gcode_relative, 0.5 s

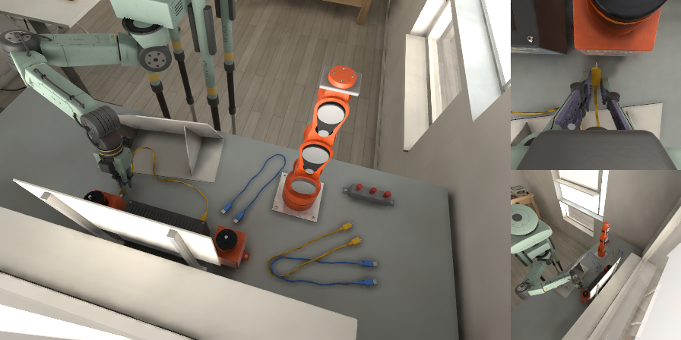R 663 66 58, 24 1 -97, 2 -100 0, 15. Base. Camera 952 566 860, -50 -12 -86, -28 96 3

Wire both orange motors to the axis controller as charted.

G91 G1 X12.0 Y0.3 Z0.4 A0.0 B0.0 C0.0 S0.0
